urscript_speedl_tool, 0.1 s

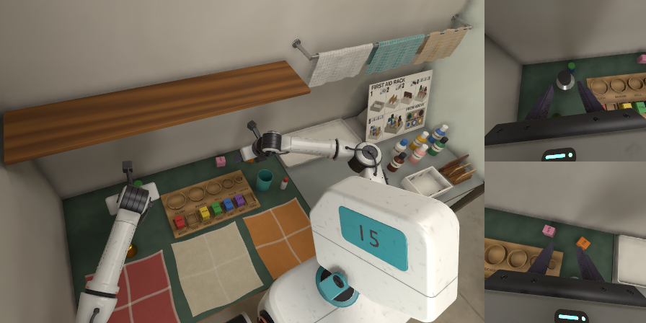R 113 924 744, -24 86 44, 88 0 48, 57. L -252 839 483, -27 82 51, 88 0 47, 61. Base. Camera 1792, 9 79 61, 99 -12 0

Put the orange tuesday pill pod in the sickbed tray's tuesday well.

speedl(in_tool([0.029, 0.067, 0.042, -0.34, 0.01, 0.52]), a=5) # right
rq_move(141) # right
speedl(in_tool([0.000, 0.000, 0.000, 0.00, 0.00, 0.00]), a=5) # left
rq_move(133) # left
set_base([0.000, 0.000, 0.00])
